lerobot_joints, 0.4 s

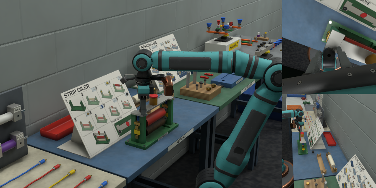R joints -9 -28 119 0 88 167, 373 47 994, 1 0 -100, 37 -93 0, 40. Base. Camera -169 1783 1724, 28 -90 -34, -95 -30 0
{"j1.pos": -8.6, "j2.pos": -27.6, "j3.pos": 119.2, "j4.pos": -0.2, "j5.pos": 88.1, "j6.pos": 167.2, "grip.pos": 37, "forward.pos": 0.0, "left.pos": 0.0, "turn_left.pos": 0.0}

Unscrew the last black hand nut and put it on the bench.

{"j1.pos": -8.8, "j2.pos": -27.6, "j3.pos": 119.2, "j4.pos": -0.3, "j5.pos": 88.1, "j6.pos": 167.5, "grip.pos": 0, "forward.pos": 0.0, "left.pos": 0.0, "turn_left.pos": 0.0}
